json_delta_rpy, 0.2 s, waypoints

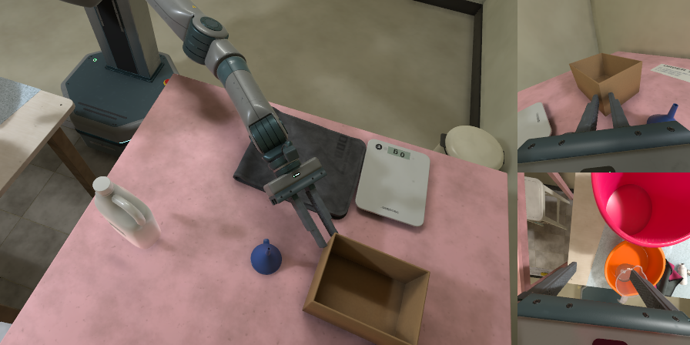R 672 74 236, 0 0 -100, 0 -100 0, 128. L 663 1044 69, 57 74 -36, 79 -62 -1, 24. Camera 963 944 795, -48 -11 -87, -32 95 6

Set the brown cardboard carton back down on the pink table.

{"right": {"rotation": {"roll": 0.1, "pitch": 0.1, "yaw": 0.0}}, "left": {"position": {"x": -5.2, "y": -6.4, "z": 5.0}, "rotation": {"roll": -1.3, "pitch": 0.7, "yaw": 0.5}, "grip": 0.21}}
